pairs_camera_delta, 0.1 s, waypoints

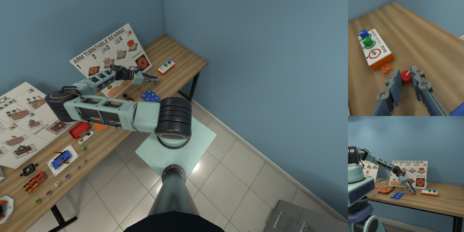R -140 -278 868, 71 -9 69, 43 84 -33, 22. Base. Camera 738, 0 -36 -93

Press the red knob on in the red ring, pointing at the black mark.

position x=-5 y=-7 z=-24 rotation rx=+0.0 ry=-0.1 rz=+0.0 grip=-12 | base forward=+0 left=+0 turn_left=+0.0
